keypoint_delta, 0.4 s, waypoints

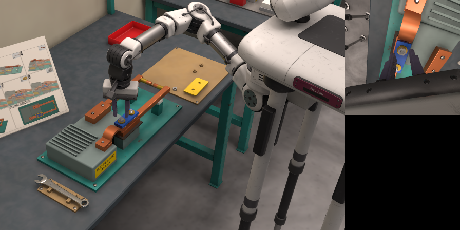R -127 1034 1268, 0 100 0, -100 0 4, 28. Base. Camera 2044, 3 63 77, 100 -5 0

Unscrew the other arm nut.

R501515500 B500500500
